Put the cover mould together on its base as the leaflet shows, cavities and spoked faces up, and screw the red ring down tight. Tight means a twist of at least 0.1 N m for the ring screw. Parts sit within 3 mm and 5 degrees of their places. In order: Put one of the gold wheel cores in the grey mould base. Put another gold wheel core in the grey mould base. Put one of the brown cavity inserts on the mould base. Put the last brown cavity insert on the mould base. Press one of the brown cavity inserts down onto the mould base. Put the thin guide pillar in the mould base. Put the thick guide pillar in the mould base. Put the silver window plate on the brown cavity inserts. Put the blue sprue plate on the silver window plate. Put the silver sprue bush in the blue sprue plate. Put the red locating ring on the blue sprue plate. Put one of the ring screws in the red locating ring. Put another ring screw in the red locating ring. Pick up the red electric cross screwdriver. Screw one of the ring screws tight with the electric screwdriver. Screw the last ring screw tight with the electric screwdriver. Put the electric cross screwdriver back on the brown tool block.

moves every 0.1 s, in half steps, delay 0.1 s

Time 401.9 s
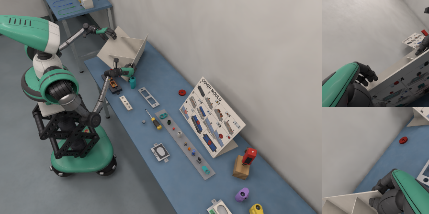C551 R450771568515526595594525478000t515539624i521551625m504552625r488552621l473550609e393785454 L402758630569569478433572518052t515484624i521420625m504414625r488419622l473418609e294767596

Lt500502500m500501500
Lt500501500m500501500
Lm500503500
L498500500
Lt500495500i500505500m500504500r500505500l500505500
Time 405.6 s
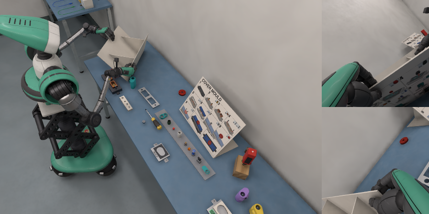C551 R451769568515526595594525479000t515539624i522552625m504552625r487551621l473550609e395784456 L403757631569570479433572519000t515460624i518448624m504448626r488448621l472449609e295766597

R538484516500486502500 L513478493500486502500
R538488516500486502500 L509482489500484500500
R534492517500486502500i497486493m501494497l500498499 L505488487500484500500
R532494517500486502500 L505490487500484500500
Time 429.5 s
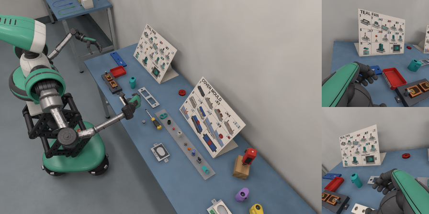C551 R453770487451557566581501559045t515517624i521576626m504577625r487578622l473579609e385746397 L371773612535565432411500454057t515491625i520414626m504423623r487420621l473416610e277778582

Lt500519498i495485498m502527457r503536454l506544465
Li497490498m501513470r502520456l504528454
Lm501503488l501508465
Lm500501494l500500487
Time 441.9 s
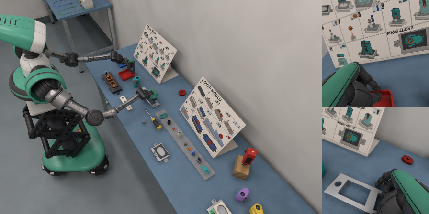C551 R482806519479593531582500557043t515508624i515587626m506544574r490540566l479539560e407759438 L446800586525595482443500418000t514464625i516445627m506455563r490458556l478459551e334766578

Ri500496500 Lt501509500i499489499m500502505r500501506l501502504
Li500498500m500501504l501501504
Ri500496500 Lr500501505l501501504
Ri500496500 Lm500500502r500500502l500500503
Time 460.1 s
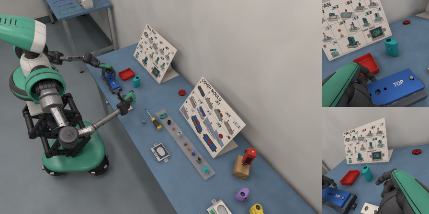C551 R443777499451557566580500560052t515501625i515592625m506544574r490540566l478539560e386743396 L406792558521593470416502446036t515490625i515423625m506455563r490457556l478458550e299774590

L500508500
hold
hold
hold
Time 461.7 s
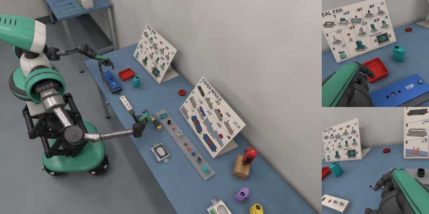C551 R472790465457562566584500555027t515517624i516573625m506544573r490540565l479539559e391749403 L399780569524589462415501448052t515499625i515408626m506456570r490459562l478460556e289768597

R536512460496502498500 L435494609470506483500r500500502
R527510471 L438494607468506483500m500500501r500500502
R515506484 L442494600470504485500r500500502l501500502
L447496592473504487500r500501501
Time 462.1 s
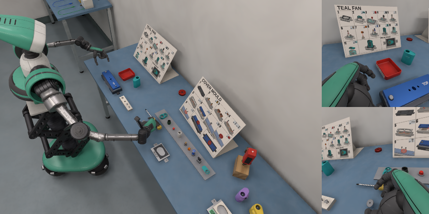C551 R479792456459563565585500553030t515515625i515578625m506544574r490540566l478539560e397750409 L386779590532576443412501452051t516499625i515408626m506457574r490459565l478460558e265755603

L453498577477504488500r500501501
L462498562479504490500
L470498545485504493500
L479498534489504495500
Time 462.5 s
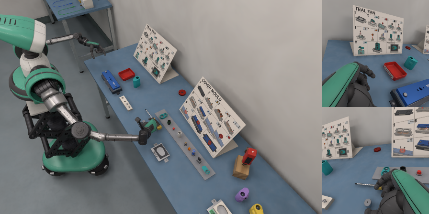C551 R479793455459564565585500553030t515515625i515578625m506544574r490540566l478539560e398750410 L377777606536562431411500454051t516499625i515408626m506457574r490460566l479461559e259754600

L488500519494502497500
hold
hold
hold
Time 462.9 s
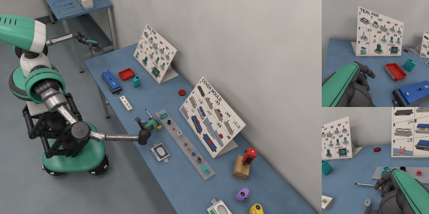C551 R479793455459564565585500553030t515515625i515578625m506544574r490540566l478539560e398750410 L374777611537557427411500455051t516499625i515408626m506457574r490460566l479461559e259756599

R499516508500500498500
R498534518
R492544525
R490540525t500504500i500497500
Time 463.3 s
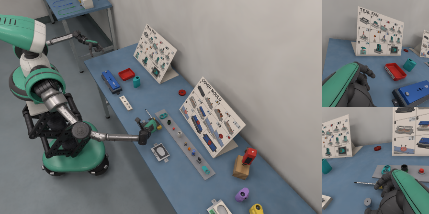C551 R479797457459564565585500553030t515515625i515578625m506544574r490540566l478539560e398751411 L374777611537557427411500455051t516499625i515408626m506457574r490460566l479461559e259756599

R488532521t500506500i500495500
R492520517
R495508509t500505500i500495500
R498502504t500505500i500495500
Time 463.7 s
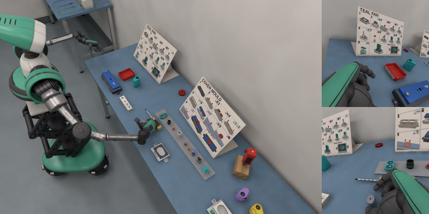C551 R477803461459564565585500553022t515521625i515573625m506544574r490540566l478539560e397755413 L375777611537557427411500455051t516499625i515408626m506457574r490460566l479461559e259756599

hold
Rt500505500i500495500
Rt500505500i500495500
Rt500505500i500495500
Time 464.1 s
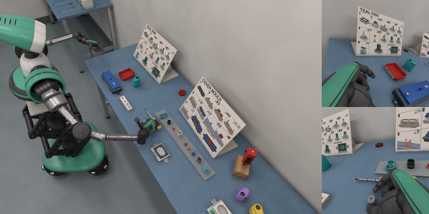C551 R477803462459564565585500553014t515527625i516567625m506544574r490540566l478539560e396755413 L375777611537557427411500455051t516499625i515408626m506457574r490460566l479461559e259756599

Rt500505500i500495500
Rt500505500i500495500
Rt500502499i500498499
Rt500507498i501493498m500500499r500500499l500500499
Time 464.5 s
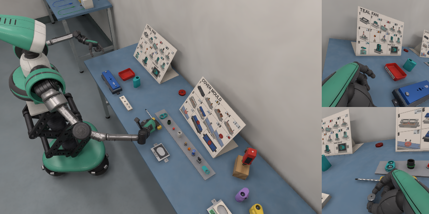C551 R477803462459564565585500553009t516530625i516564626m506544574r490540566l478539560e397755413 L375777611537557427411500455051t516499625i515408626m506457574r490460566l479461559e259756599

Rt500512496i501488496m500500497r500500497l501500497
Rt501515496i502486496
Rm500500497r500500497l501501497
Rt502515496m500500497r500500497l501500497
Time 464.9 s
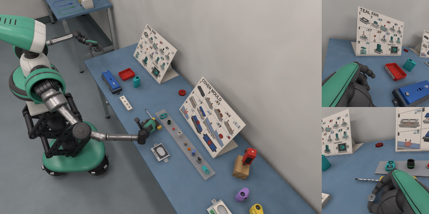C551 R477803462459564565585500553007t515531624i516562625m506544571r490540563l479539557e397755413 L375777611537557427411500455051t516499625i515408626m506457574r490460566l479461559e259756599

Rt502513497i501489497m500500497
Rt502508498i501493498m500500497r500500497l500500498
Rt502506498i501494498m500500497l500500498
Ri501494498m500500497r500501498l500501498
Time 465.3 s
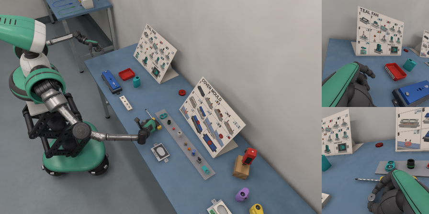C551 R477803462459564565585500553008t515531625i516563625m506544568r490540560l479540554e397755413 L375777611537557427411500455051t516499625i515408626m506457574r490460566l479461559e259756599

hold
Rl500501499
Rr500501499
hold
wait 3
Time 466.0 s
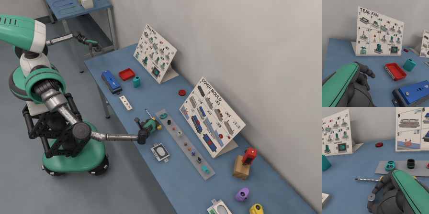C551 R477803462459564565585500553008t515530624i516563625m506544565r490542558l478541552e396755413 L375777611537557427411500455051t516499625i515408626m506457574r490460566l479461559e259756599

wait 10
Rt501503499i500497499
Rt499500500i500499500
Rt500499500i500501500
Rt500499500i500502500
Rt500498500i500502500
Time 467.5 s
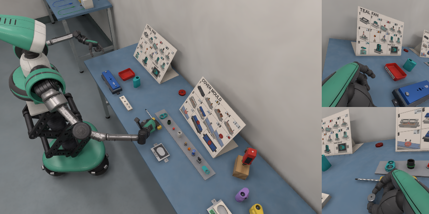C551 R477803462459564565585500553010t515529624i516564625m506544565r490542558l478541552e397755413 L375777611537557427411500455051t516499625i515408626m506457574r490460566l479461559e259756599

Rt500497500i500503500
Rt500496500i500503500m500500501r500500501l500500501
Rm500500502r500500502l500499502
Rm500500504
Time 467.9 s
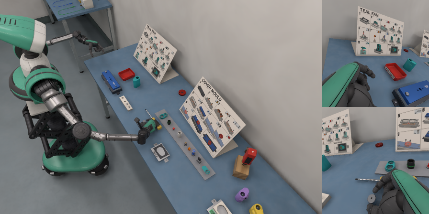C551 R477803462459564565585500553016t515525624i516568625m506544566r490541559l478541553e397755413 L375777611537557427411500455051t516499625i515408626m506457574r490460566l479461559e259756599

Rm500499504r500499503l501499502
Rm500500502r500498503l501499503
Ri499501500m500500502r500498503l501499503
R498500498m500499503r500500502
R498498496r500500502l500500502
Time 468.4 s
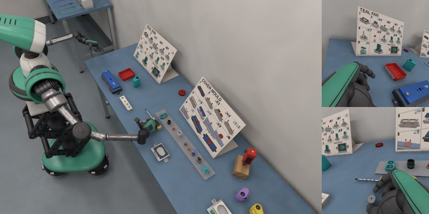C551 R477803462459564565585500553017t515524624i515569625m506543570r490539563l479539557e397755413 L375777611537557427411500455051t516499625i515408626m506457574r490460566l479461559e259756599

Rt500505500i500495500m500500504r500501503l500500502
Ri500495500l500500502
Rt500505500i500495500
Rt500504500i500495500m500501500
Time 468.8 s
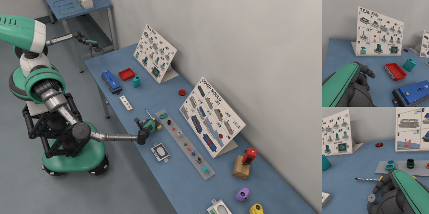C551 R477803461459564565585500553011t515528624i515566625m506543574r490540566l479539559e396755412 L375777611537557427411500455051t516499625i515408626m506457574r490460566l479461559e259756599

Rt500504500i500495500
Rt500499500i500499500
Rt501505498i501495498r500500499
Rt501511497i502490497m500500497r500500497l500500498
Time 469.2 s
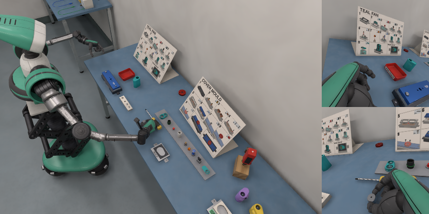C551 R477803461459564565585500553009t515529625i515563626m507544574r490540566l479539560e396755412 L375777611537557427411500455051t516499625i515408626m506457574r490460566l479461559e259756599

Rt501515496i502487496l501500497
Ri502487496m500500497r500500497
Rt502514496i502486496m500500497r500500497l501501497
Rm500500497
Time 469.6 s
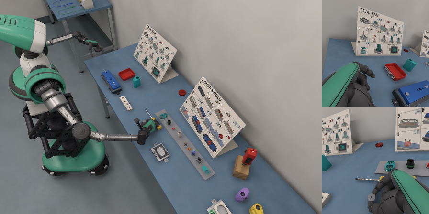C551 R477803461459564565585500553007t515531624i516562625m507544570r491540562l480539556e396755412 L375777611537557427411500455051t516499625i515408626m506457574r490460566l479461559e259756599

Rm500500497r499500497l500500498
Rm500500497r499500497l500500498
hold
Rm500500497r500501497l500501498
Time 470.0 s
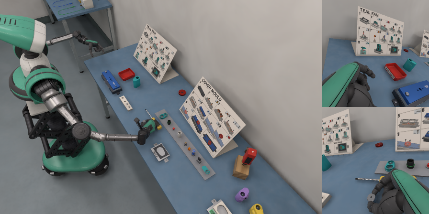C551 R477803461459564565585500553007t515531624i516562626m507544566r490540558l479540553e396755412 L375777611537557427411500455051t516499625i515408626m506457574r490460566l479461559e259756599

hold
Rm500500497l500501498
hold
R498496500m500501498r500501499l500501499
R496482502500498500500
R494464505e496480476
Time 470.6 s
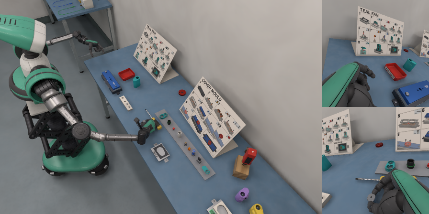C551 R477802461459564565585500553007t515531624i516562626m507545563r490542556l478541551e396754412 L375777611537557427411500455051t516499625i515408626m506457574r490460566l479461559e259756599

R482444522500494500500
R468432539498490500500
R454424559500486500500
R446424568500484500500
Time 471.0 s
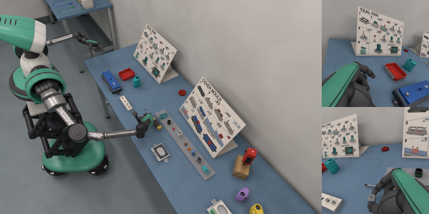C551 R471789469456565562581500558007t515531624i516562626m507545562r490542556l478541551e394749405 L375777611537557427411500455051t516499625i515408626m506457574r490460566l479461559e259756599

R441434576500480500500
R438444583500478500500
R435462589502478502500
R431474593502478500500e511504513
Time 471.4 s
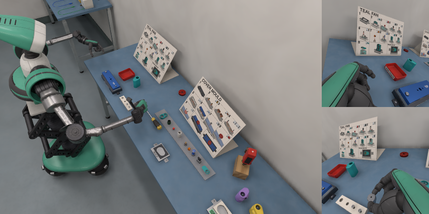C551 R461779483448565555573500568007t515531624i516562626m507545562r490542556l478541551e394746403 L375777611537557427411500455051t516499625i515408626m506457574r490460566l479461559e259756599

R429488596500476500500
R429492598500476500500
R429496598500476500500
R429498598502478500500
